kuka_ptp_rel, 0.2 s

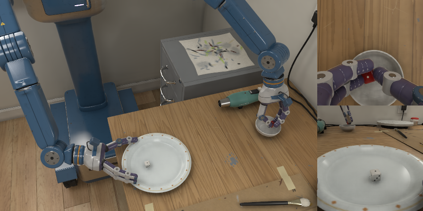R joints 80 -10 43 104 -67 -59, 667 97 32, 26 95 -15, 97 -25 8, 126, tips 0 -75 145, 12 74 147, -12 74 147. L joints 103 34 41 -2 -41 55, 680 571 56, 30 10 -95, -2 -99 -11, 4, tips 0 12 145, 12 -4 144, -12 -14 147. Torso joints 680. Camera 1182 30 823, -65 19 -73, 28 96 0

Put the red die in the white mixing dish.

R: PTP_REL {A1 0.12, A2 -0.01, A3 0.25, A4 0.08, A5 -0.05, A6 -0.16}
L: PTP_REL {A1 -2.20, A2 -0.30, A3 -1.27, A4 1.72, A5 0.58, A6 -0.77}
L: GRIP(0.0)
